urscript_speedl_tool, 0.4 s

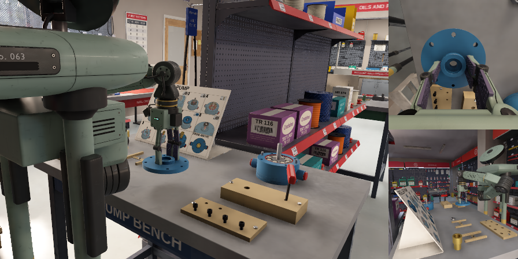R -75 298 867, 0 100 0, 58 0 82, 53. Base. Camera 399, 1 24 97, 100 -3 0

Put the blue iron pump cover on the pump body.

speedl(in_tool([-0.080, 0.099, -0.066, -0.01, 0.01, 0.02]), a=5)
rq_move(163)
set_base([0.000, 0.000, 0.000])
